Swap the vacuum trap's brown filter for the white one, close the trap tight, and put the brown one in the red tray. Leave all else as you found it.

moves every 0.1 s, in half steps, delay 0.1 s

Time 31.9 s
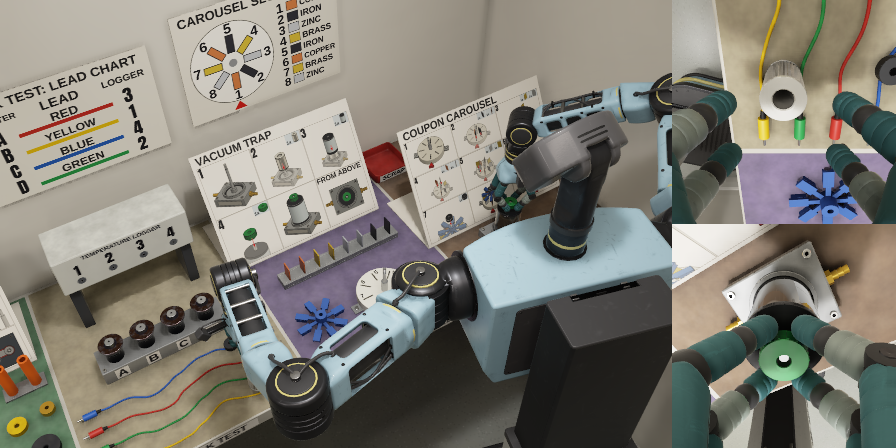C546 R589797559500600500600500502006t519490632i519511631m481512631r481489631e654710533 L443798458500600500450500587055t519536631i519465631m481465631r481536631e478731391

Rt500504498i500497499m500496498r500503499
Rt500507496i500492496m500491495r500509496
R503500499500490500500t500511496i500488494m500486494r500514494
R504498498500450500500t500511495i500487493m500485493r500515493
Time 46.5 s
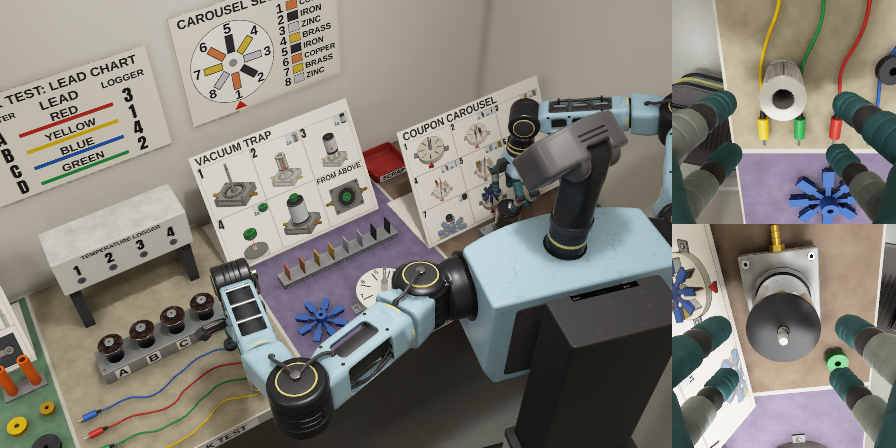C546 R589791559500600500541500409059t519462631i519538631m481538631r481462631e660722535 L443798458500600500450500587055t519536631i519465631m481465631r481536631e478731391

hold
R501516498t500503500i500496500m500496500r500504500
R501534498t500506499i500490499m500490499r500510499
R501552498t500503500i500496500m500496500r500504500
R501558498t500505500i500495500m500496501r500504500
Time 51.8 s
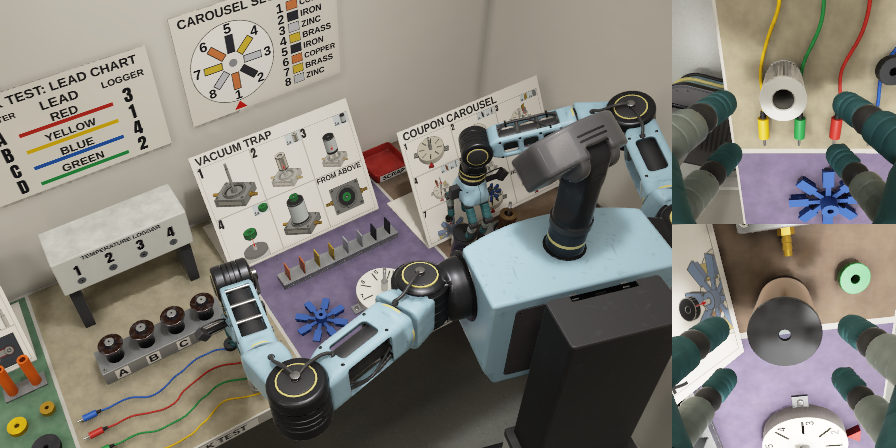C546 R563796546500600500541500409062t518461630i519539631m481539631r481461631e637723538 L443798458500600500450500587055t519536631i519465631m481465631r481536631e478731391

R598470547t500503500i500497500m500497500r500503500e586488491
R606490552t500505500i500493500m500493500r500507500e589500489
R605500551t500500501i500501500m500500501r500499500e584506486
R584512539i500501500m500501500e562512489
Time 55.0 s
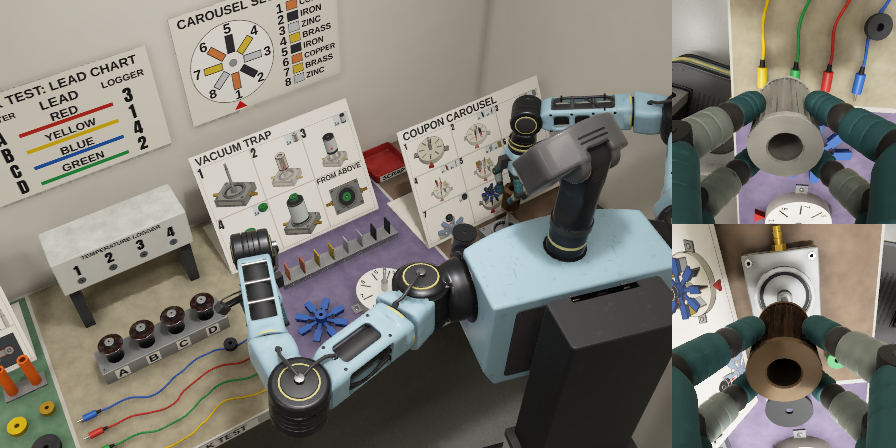C546 R590786560499600500541501409021t519482630i519518631m481519631r481481630e661721534 L455783466499600501442499582022t519519630i519482631m481483631r481519631e478732392

R545430574498508499500e507482492 L615492577499474497500e445502563
R558462595498510499500e503500499 L618498579501472498500
R567486609500510500500e498508503 L618498579501474498500
R570496611501512498500 L618498579501474498500
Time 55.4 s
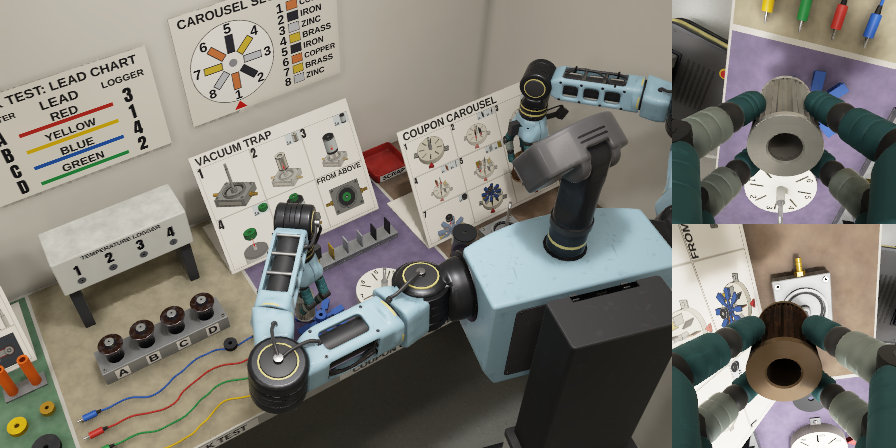C546 R597775573499600499537499407021t519482630i519518631m481519631r481481630e663717533 L474781480499600500430499572022t519519630i519482631m481483631r481519631e469732402

R570498611503512499500 L618500576501474498500
R568498608503512499500 L618500576501472498500
R557498590503508499500 L618500576502472497500
R544500569503506499500 L617498578502472497500
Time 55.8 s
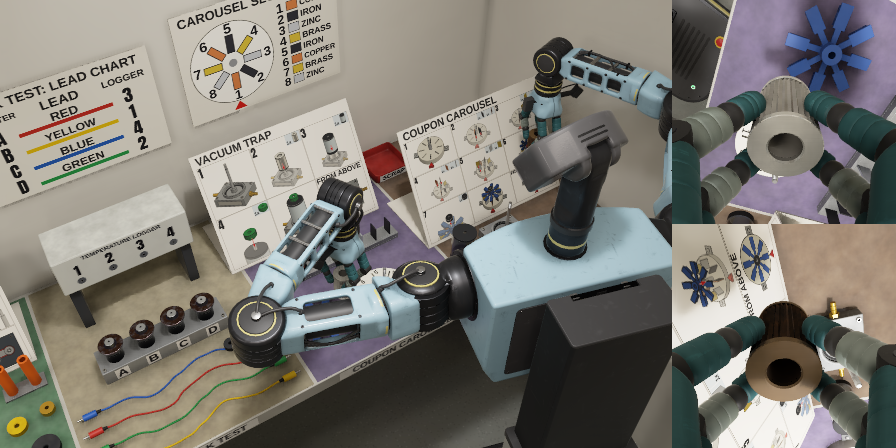C546 R608774592499600499530499405021t519482630i519518631m481519631r481481630e660719534 L494781493499600500420499560021t519519630i519482631m481483631r481519631e460733423

R526500540503504499500 L617498578501474498500e496516668
R513500517 L619498577501474498500e514512669
L619500577501474498500e534508667
L618500576503472499500
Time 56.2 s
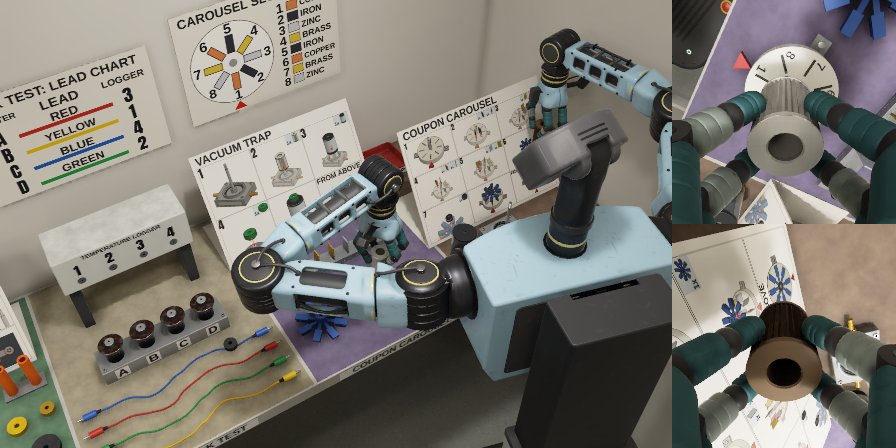C546 R613774599499600499528500404021t519482630i519518631m481519631r481481630e657720536 L513781507499600499411500546021t519519630i519482631m481483631r481519631e458736451

L618498576503472499500
L618498576503474499500
L618498576503474499500
L618500576503474499500
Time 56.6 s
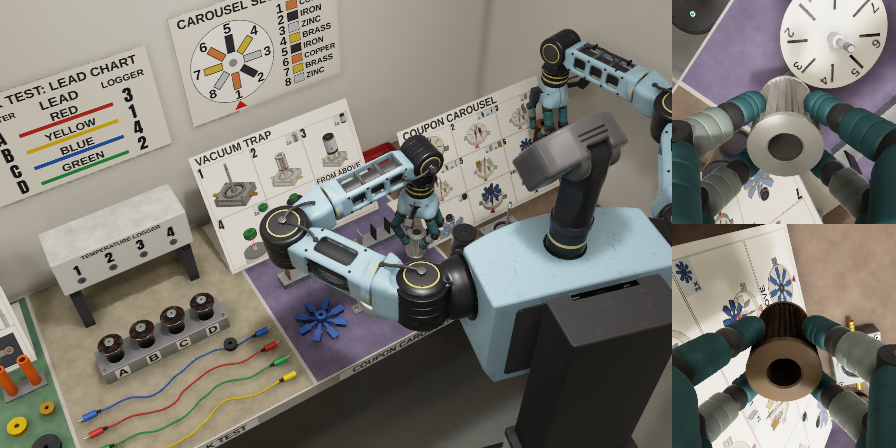C546 R613774599500600500528500404021t519482630i519518631m481519631r481481630e657721536 L533781521499600499405499531021t519519630i519482631m481483631r481519631e468737477

L618500576503472499500
L616500575504472498500
L616500575504472498500
L616498575503474499500
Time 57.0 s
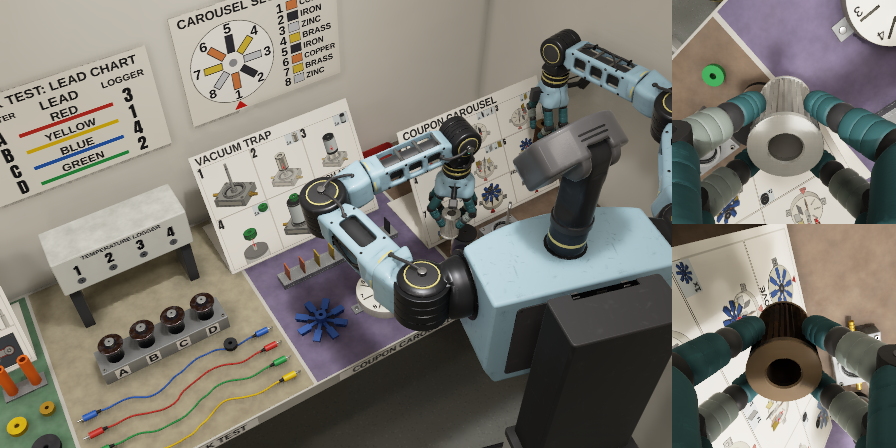C546 R613774599499600500528500404021t519482630i519518631m481519631r481481630e657721536 L553781534499600499401499515021t519519630i519482631m481483631r481519631e485737496

L615498577503474499500
L615498577503474499500
L613500576504472498500
L611500572504474498500
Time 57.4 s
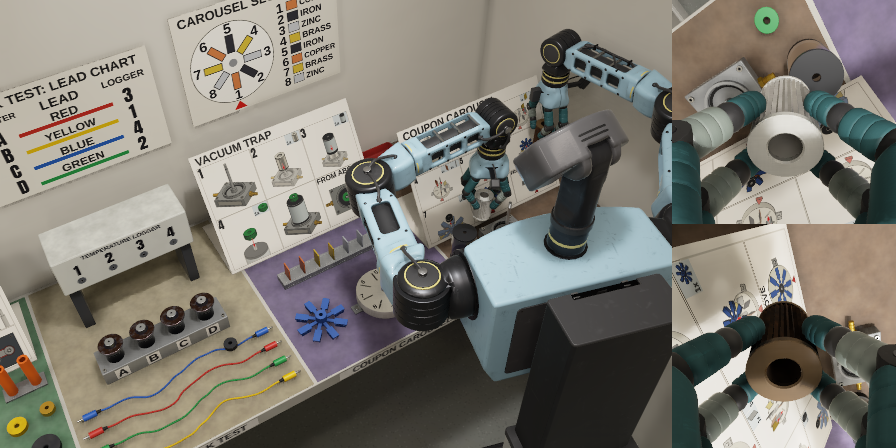C546 R613774599499600500528500404021t519482630i519518631m481519631r481481630e657721536 L573781548499600498400499500021t519519630i519482631m481483631r481519631e506735507

L594500561505478499500
L571498545505484499500
L541498526505490499500
Lt499492498i501514495m501514495r501487496
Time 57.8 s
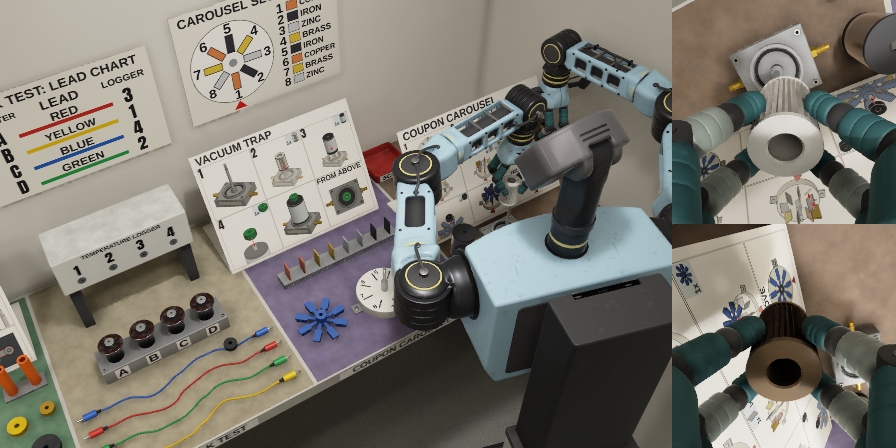C546 R613774599499600500528500404021t519482630i519518631m481519631r481481630e657721536 L588781558499600499401499488021t519519630i519482631m481483631r481519631e529733509

L503498502503498499500i501514495m501514495r501487496
Li501514495m501514495r501487495
Li501514495m501514495r501487495
Li501514495m501514495r501487495
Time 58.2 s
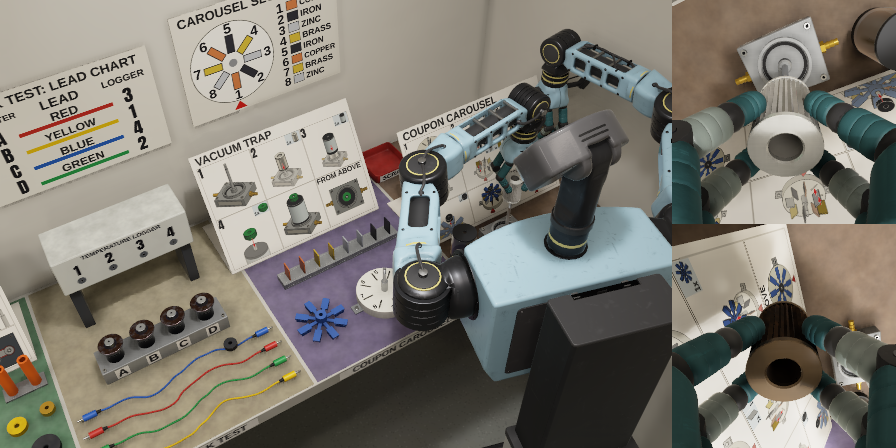C546 R613774599499600500528500404021t519482630i519518631m481519631r481481630e657721536 L590781559500600500401500486021t519519631i519482631m481483631r481519631e532733509

Li501514495m501514495r501487496
Li502514495m502514495r502487496
R496496495 L496498495i502514495m502514495r502487496
L494500494i502514495m502514495r502487495
R496496495 Li502514495m502514495r502487495
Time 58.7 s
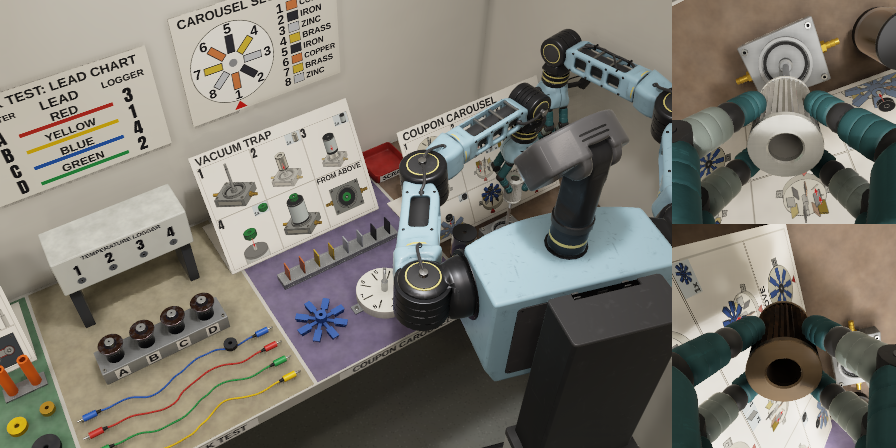C546 R613774599499600500528500404021t519482630i519518631m481519631r481481630e657721536 L590781559500600500401500486021t519519631i519482631m481483631r481519631e532733509

Li502513495m502514495r502487495
R498498496 Li502514495m502514495r502487495
Li502514495m502514495r502487495
Li502514495m502514495r502487495
L499506497i502514495m502514495r502487496
L499524497i502514495m502514495r502487496
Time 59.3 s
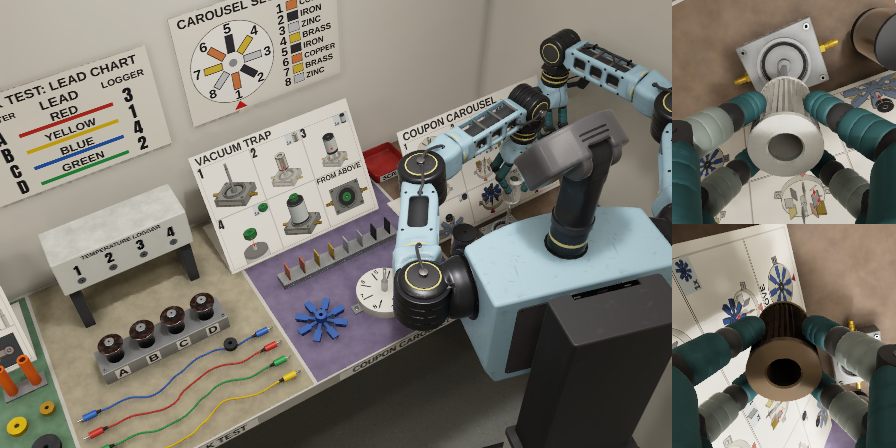C546 R613774599499600500528500404021t519482630i519518631m481519631r481481630e657721536 L589782559500600500401500486021t519519631i519482631m481483631r481519630e531733509

L498550496i502514495m502514495r502487496
L498580496i502513495m502514495r502487495
L497598498i502513495m502513495r502487495
L497600498i502513495m502513495r502487495
